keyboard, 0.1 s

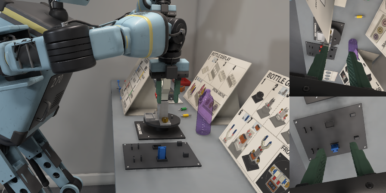R 78 237 803, 2 100 8, 99 -3 13, 42. L 85 61 1235, 4 93 -37, 100 0 10, 33. Base. Camera 425, 1 28 96, 100 -3 0

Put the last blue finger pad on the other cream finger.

R> a2 f20 s13 k1 j1
